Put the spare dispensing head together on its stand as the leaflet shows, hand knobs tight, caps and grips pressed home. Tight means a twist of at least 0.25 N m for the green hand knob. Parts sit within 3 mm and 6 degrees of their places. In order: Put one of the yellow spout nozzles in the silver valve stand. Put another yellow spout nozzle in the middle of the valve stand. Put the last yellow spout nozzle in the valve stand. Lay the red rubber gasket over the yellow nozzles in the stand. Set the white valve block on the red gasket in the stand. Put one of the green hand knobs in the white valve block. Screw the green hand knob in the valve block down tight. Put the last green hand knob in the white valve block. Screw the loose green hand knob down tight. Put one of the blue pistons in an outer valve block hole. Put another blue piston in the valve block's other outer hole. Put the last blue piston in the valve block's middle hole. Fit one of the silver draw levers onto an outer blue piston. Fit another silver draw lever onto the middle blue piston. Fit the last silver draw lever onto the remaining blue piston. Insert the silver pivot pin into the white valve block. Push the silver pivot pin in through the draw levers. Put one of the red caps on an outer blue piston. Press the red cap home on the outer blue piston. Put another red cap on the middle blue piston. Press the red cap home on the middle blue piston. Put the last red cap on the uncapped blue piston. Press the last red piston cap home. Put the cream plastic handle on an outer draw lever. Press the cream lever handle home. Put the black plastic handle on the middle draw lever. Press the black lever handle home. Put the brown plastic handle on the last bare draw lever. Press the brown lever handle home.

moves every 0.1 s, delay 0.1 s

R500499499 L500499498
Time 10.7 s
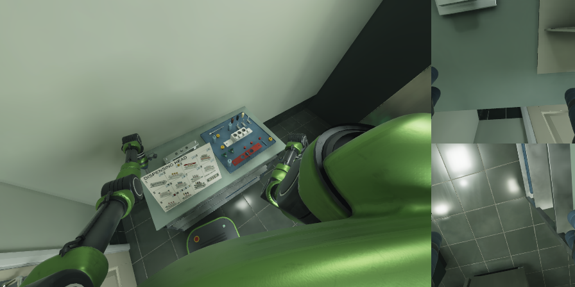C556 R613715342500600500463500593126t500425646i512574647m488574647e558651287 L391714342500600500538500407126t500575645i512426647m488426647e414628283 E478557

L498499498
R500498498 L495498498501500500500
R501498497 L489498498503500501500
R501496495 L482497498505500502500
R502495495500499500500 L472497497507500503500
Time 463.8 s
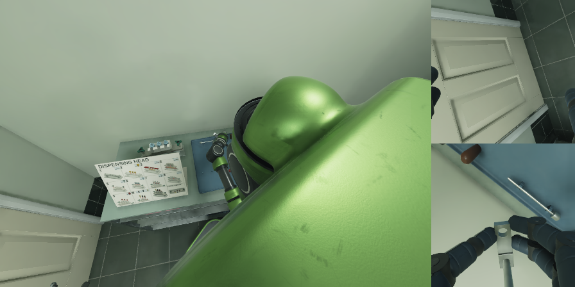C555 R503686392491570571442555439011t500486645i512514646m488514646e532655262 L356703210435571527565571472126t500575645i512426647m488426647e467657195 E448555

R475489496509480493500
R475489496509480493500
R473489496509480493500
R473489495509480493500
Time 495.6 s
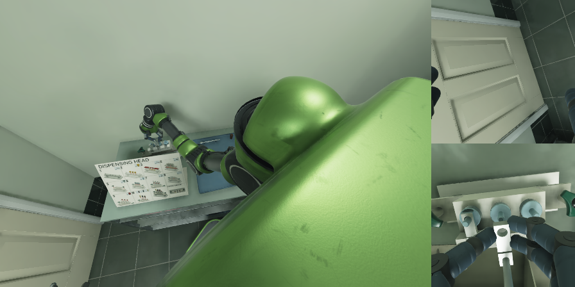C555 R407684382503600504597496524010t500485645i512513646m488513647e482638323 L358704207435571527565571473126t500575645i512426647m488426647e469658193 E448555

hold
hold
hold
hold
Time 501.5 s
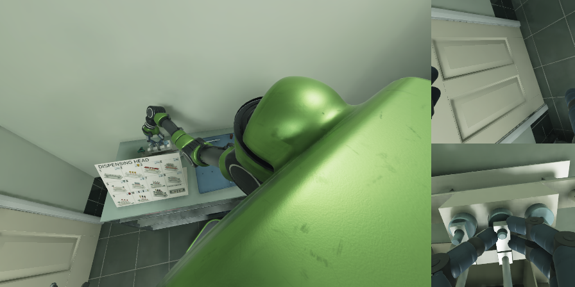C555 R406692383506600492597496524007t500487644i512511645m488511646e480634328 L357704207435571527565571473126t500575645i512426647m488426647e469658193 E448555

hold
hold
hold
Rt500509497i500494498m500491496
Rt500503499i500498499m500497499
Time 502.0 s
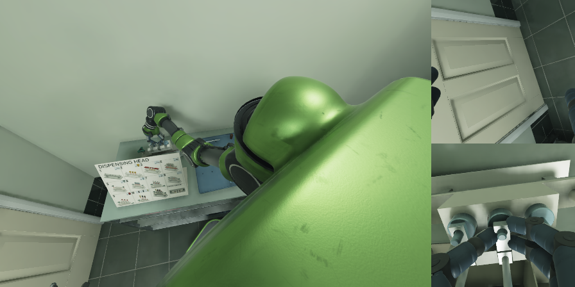C555 R406692383506600492597496523007t500487644i512511645m488511646e480633328 L357704207435571527565571473126t500575645i512426647m488426647e469658193 E448555

Rt500499500i500501500m500501500
Rt500498500i500502500m500502500
Rt500497500i500503500m500503500
Rt500497500i500503500m500503500
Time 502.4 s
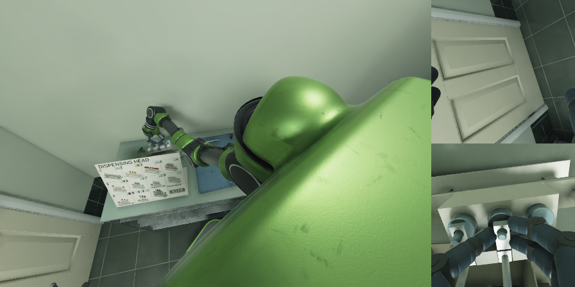C555 R406692383506600492597496523012t500484645i512514646m488514647e480633328 L357704207435571527565571473126t500575645i512426647m488426647e469658193 E448555

hold
Rt500499500m500503500
Rt500499500i500502501m500503500
Ri500502501
Rt500499501i500502501
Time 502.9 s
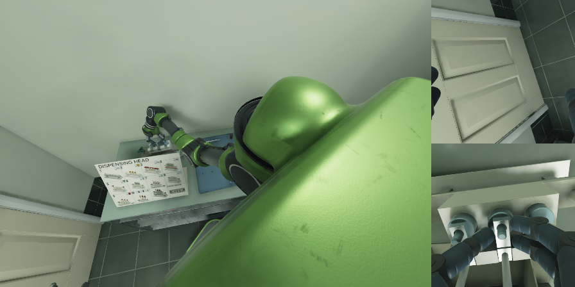C555 R406692383506600492597496523018t500482645i512517646m488518647e480633328 L357704207435571527565571473126t500575645i512426647m488426647e469658193 E448555

hold
Rt500499500i500501500
hold
Ri500501500
R501498499501500501500
R501496499502500501500
R501491499504500503500
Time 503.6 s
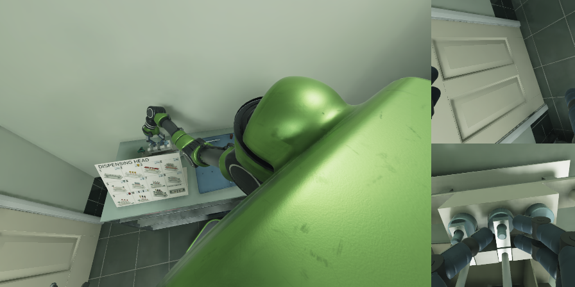C555 R406692383505600493597496523021t500481645i512518647m488518647e480634328 L357704207435571527565571473126t500575645i512426647m488426647e469658193 E448555

R502485498507500506500
R503475497510500510500
R503464496513500513500
R506454497515500514500t500495500i500505500m500505500
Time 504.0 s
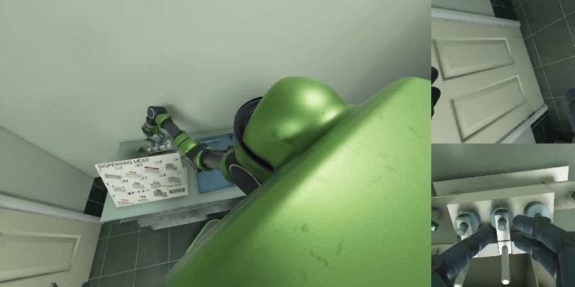C555 R407685382496600503597503523021t500481645i512518647m488518647e485640322 L358704207435571527565571473126t500575645i512426647m488426647e469658193 E448555

R510450497517500514500
R514456498518498512500i500504500
R517467500519495508500
R520479503521493504500
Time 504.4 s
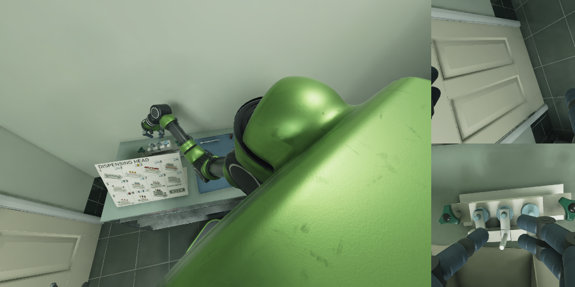C555 R410671382482596522596512527030t500476645i512523647m488523647e492647315 L357704207435571527565571473126t500575645i512426647m488426647e468659193 E448555

R523488505521492500500
R527494506522491498500
R532499508521491496500
R535502508521491494500
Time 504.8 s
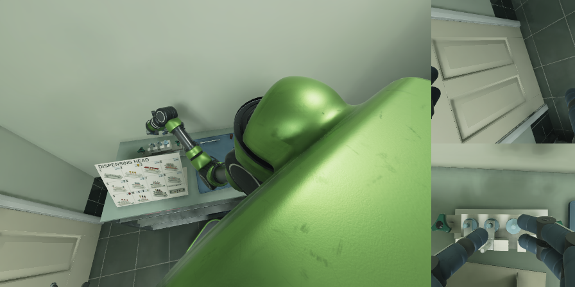C555 R417668385479588542592503538030t500476645i512523647m488523647e499652309 L357704207435571527565571473126t500575645i512426647m488426647e468659193 E448555

R536503508521491493500
R535503507520491492500
R534502506520491491500
R534502506519490490500
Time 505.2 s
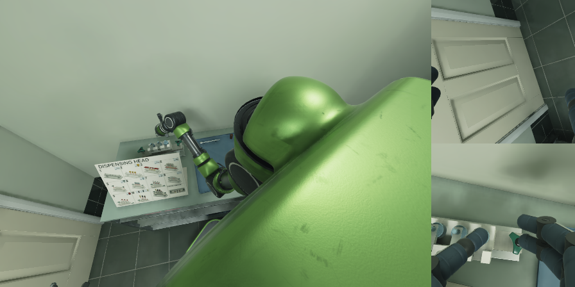C555 R429669388481578560588486546030t500476645i512523647m488523647e507655302 L357704207435571527565571473126t500575645i512426647m488426647e468659193 E448555

R533503506519490489500
R533504506518490489500
R532503506518490488500
R531503506517490487500
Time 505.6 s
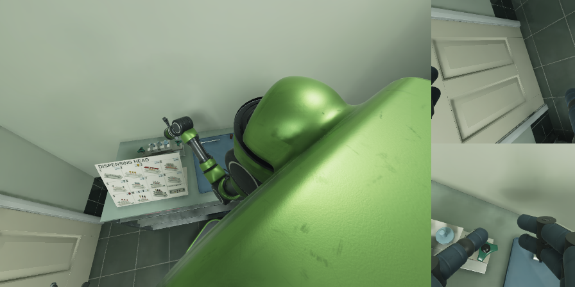C555 R439670391482566573579466551030t500476645i512523647m488523647e513658296 L357704207435571527565571473126t500575645i512426647m488426647e468659194 E448555

R530502506517490487500
R530503506516490486500
R531503506515489486500
R531503507514489485500
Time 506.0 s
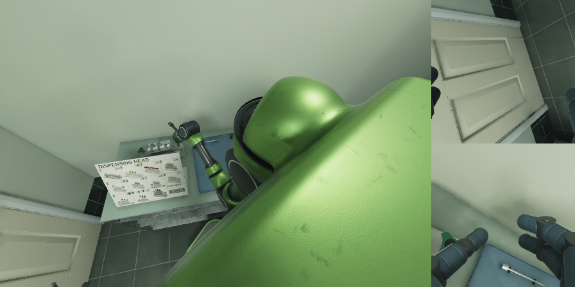C555 R449669395482555582566445551030t500476645i512523647m488523647e517657291 L356703210435571527565571472126t500575645i512426647m488426647e467657195 E448555

R531503508514489484500
R530504508514489484500
R530504508513489484500
R529504507512489483500
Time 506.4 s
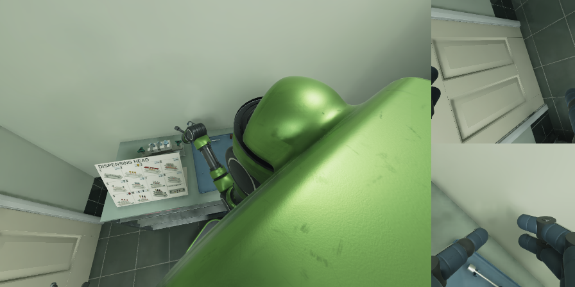C555 R459670398480545587548427548030t500476645i512523647m488523647e521658287 L356703210435571527565571472126t500575645i512426647m488426647e467657195 E448555

R529504507512489483500
R530504506511489482500
R531504506510489482500
R531504505510489482500
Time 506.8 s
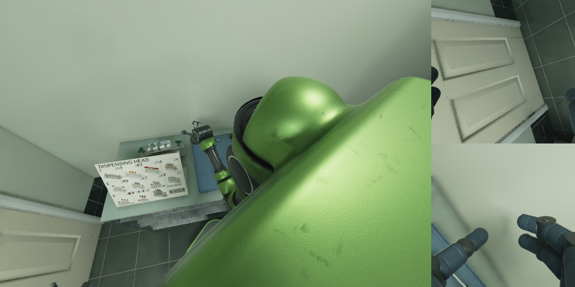C555 R468672401476538590527414543030t500476645i512523647m488523647e523658283 L356703210435571527565571472126t500575645i512426647m488426647e467657195 E448555

R530505505509489482500
R529506504508489481500
R529505505507489481500
R528506505506488481500
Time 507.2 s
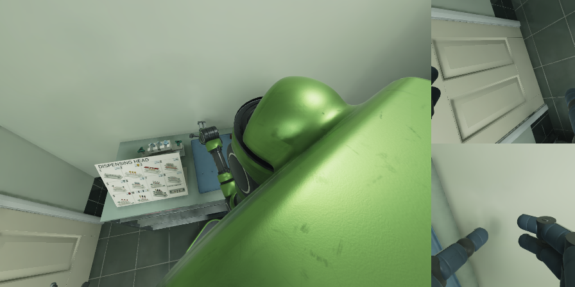C555 R478673402472534590502407536030t500476645i512523647m488523647e524658281 L356703210435571527565571472126t500575645i512426647m488426647e467657195 E448555

R529507505505488480500
R529507503504488480500
R529507502504488480500
R529508500503488480500
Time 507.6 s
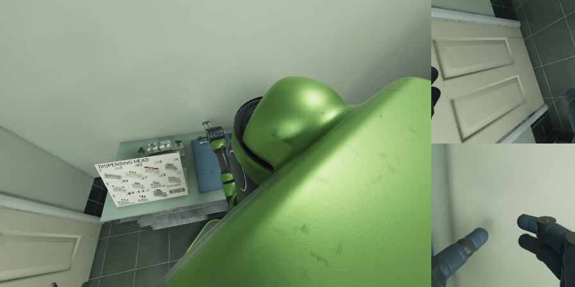C555 R487676404467537587477408530030t500476645i512523647m488523647e524658280 L356703210435571527565571472126t500575645i512426647m488426647e467657195 E448555

R530509500502488480500
R530510499501488480500
R529510498500488480500
R529510498499488481500
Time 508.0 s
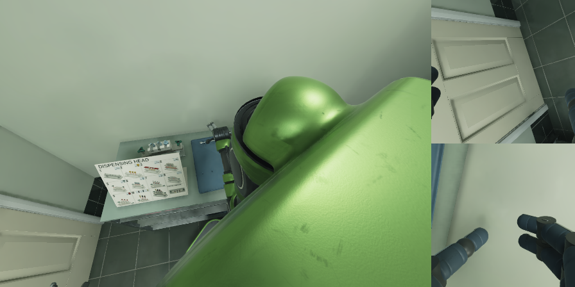C555 R496679404464543583453415523030t500476645i512523647m488523647e524658279 L356703210435571527565571472126t500575645i512426647m488426647e467657195 E448555

R529510499498488481500
R530510500498488480500
R530510500497487480500
R530510500496487480500
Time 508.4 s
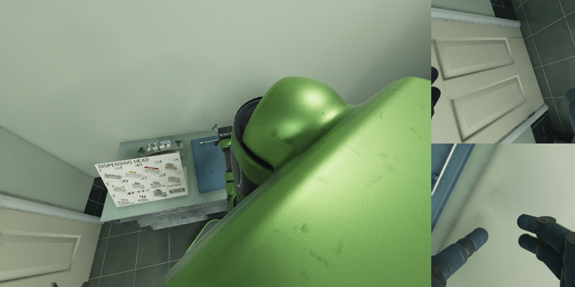C555 R505683404463553577432428517030t500476645i512523647m488523647e524658280 L356703210435571527565571472126t500575645i512426647m488426647e467657195 E448555

R529510500495487481500
R528511500495488481500
R527511500494488482500
R528510501493487482500
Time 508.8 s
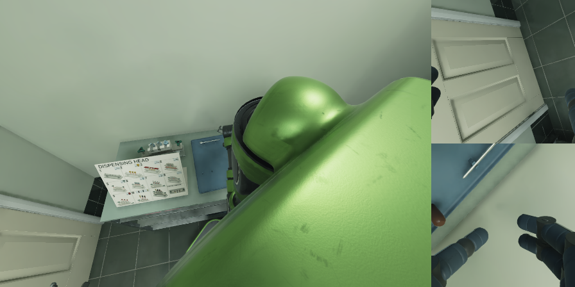C555 R515687404465565568417445509030t500476645i512523647m488523647e523658283 L356703210435571527565571472126t500575645i512426647m488426647e467657195 E448555

R529510501492487482500
R530511500491487482500
R531511500491488482500
R531512499490488483500
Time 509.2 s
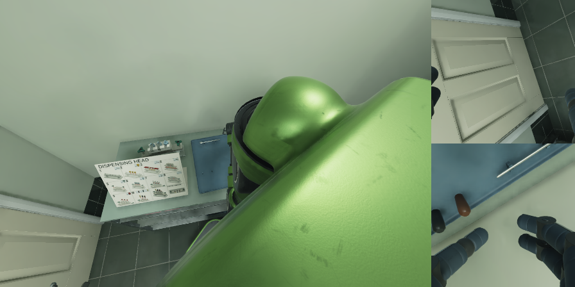C555 R524691404470577556407464500030t500476645i512523647m488523647e523658288 L356703210435571527565571472126t500575645i512426647m488426647e467657195 E448555

R531512500489488483500
R526510500490490486500
R517506500
R508502499497497496500
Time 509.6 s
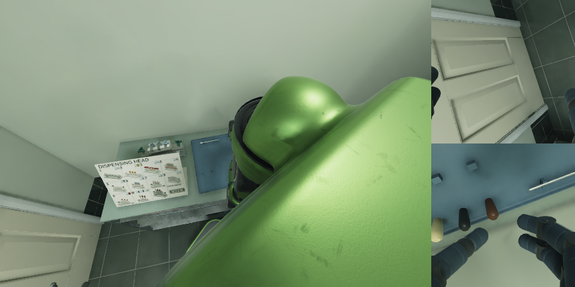C555 R533695404477587544403479492030t500476645i512523647m488523647e524657293 L356703210435571527565571472126t500575645i512426647m488426647e467657195 E448555

R503500499
hold
hold
R511503500496496496500
R521507501491493491500
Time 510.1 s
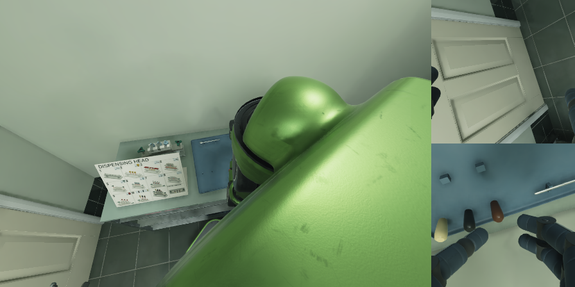C555 R533695404478588543402480491030t500476645i512523647m488523647e524657293 L356703210435571527565571472126t500575645i512426647m488426647e467657195 E448555

R530511502487490488500
R533513502485489487500
R535513502484489487500
R535513501483489488500
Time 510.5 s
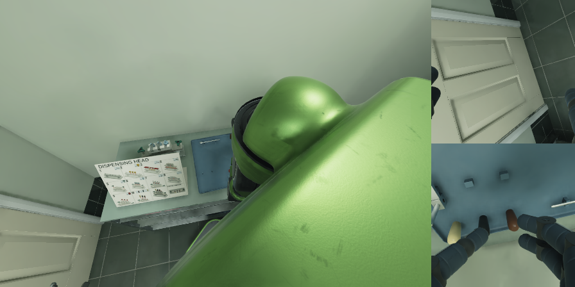C555 R543699404485595528402490482030t500476645i512523647m488523647e525656301 L356703210435571527565571472126t500575645i512426647m488426647e467657195 E448555

R537514501483491489500
R539515500483493491500
R539515500485498494500
R536514499489502498500
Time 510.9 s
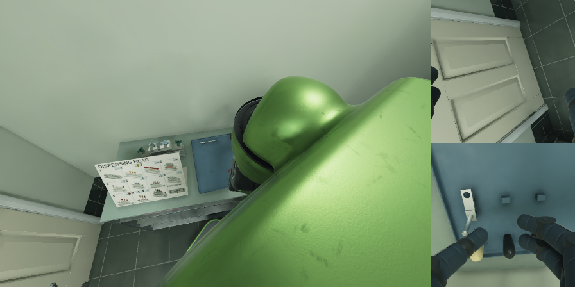C555 R555704404495600508404497474030t500476645i512523647m488523647e528653311 L356703210435571527565571472126t500575645i512426647m488426647e467657195 E448555

R528511499493504500500
R520507499496504500500
R511503499
hold
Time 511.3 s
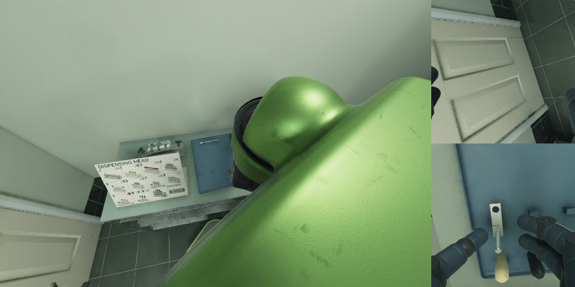C555 R564708404496600499403496477030t500476645i512523647m488523647e531651316 L356703209435571527565571472126t500575645i512426647m488426647e467657195 E448555

hold
hold
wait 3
R500499498
hold
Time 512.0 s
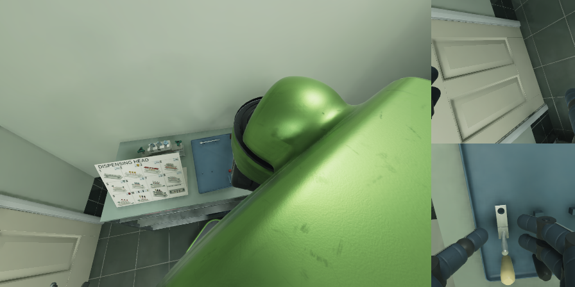C555 R564708404496600499403496478030t500476645i512523647m488523647e531651316 L356703210435571527565571472126t500575645i512426647m488426647e467657195 E448555

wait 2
R500501498
R501504498
R501511498
R501517499
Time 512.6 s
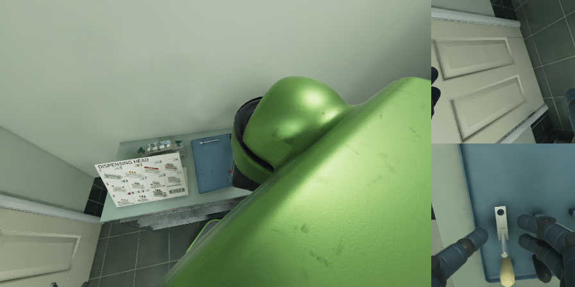C555 R565710403496600499403496478030t500476645i512523647m488523647e531652316 L356703210435571527565571472126t500575645i512426647m488426647e467657195 E448555

R501524499
R501529499
R501529499
R500525498
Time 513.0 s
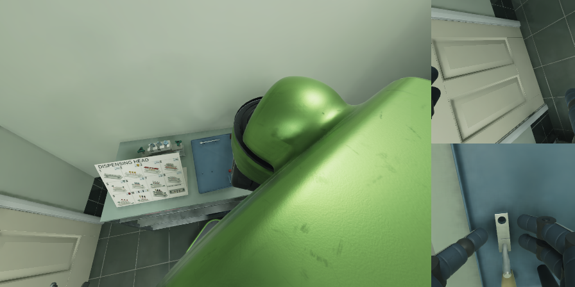C555 R565719404496600499403496478030t500476645i512523647m488523647e531651317 L356703210435571527565571472126t500575645i512426647m488426647e467657195 E448555

R500518498
R500511498
hold
hold
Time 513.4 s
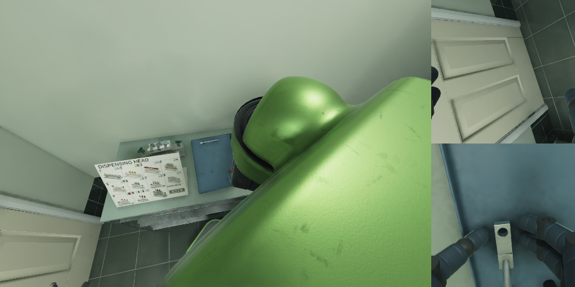C555 R565724403496600499403496478030t500476645i512523647m488523647e531651317 L356703209435571527565571472126t500575645i512426647m488426647e467657195 E448555

R500500499500500501500
hold
hold
hold
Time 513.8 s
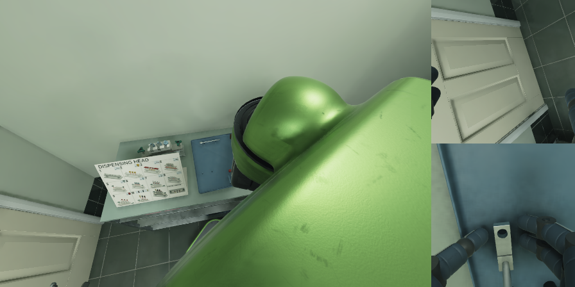C555 R565724404495600499403495478030t500476645i512523647m488523647e531651318 L356703210435571527565571472126t500575645i512426647m488426647e467657195 E448555

Rt500503500i500496500m500496500
R500498499t500502499i500498499m500497499
Rt500507498i500494498m500494498
Rt500501500i500499500m500499500
R500498498t500505499i500496499m500495499
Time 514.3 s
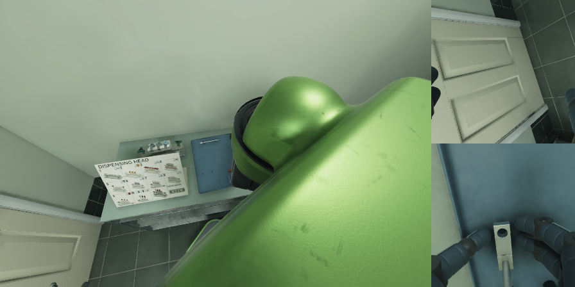C555 R565724404495600499403495478022t500480644i512519646m488519646e531651318 L356703210435571527565571472126t500575645i512426647m488426647e467657195 E448555

Rt500499501i500501501m500501501
Rt500503500i500498500m500497500
Rt500497501i500502501m500502501
Rt500499501i500501501
Rt500498501
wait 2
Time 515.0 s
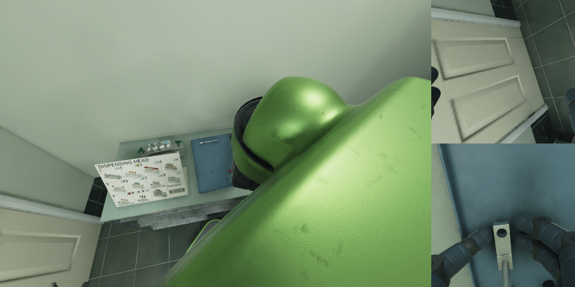C555 R565724403495600499403495478022t500480645i512519647m488519647e531651317 L356703210435571527565571472126t500575645i512426647m488426647e467657195 E448555

R501499499t500501500i500499500m500499500
R501498499
Rt500505500i500494500m500495500
R501498500m500495500
Rt500505500i500494500m500495500
Rt500505500i500494500m500495500
Rt500502499i500497499m500498499
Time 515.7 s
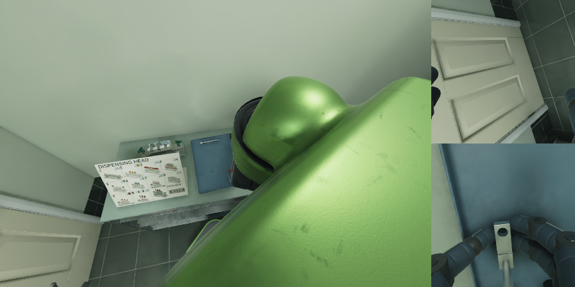C555 R565723404495600499403495478014t500484646i512515647m488515647e531651318 L356703210435571527565571472126t500575645i512426647m488426647e467657195 E448555

Rt500508496i500494497m500494497
Rt500513494i500490495m500490495
Rt500515493i500489495m500488495
Rt500514494
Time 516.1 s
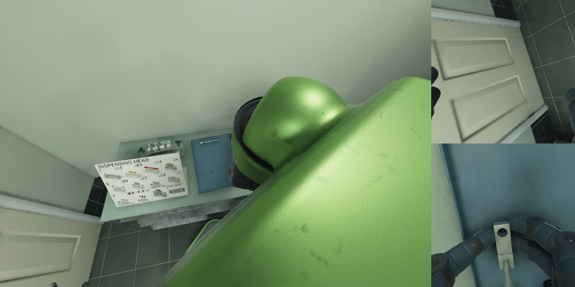C555 R565723404495600499403495478011t500485645i512513646m488514646e531651318 L356703210435571527565571472126t500575645i512426647m488426647e467657195 E448555

Rm500489496
hold
hold
R500495498502500499500
R500491498504500499500
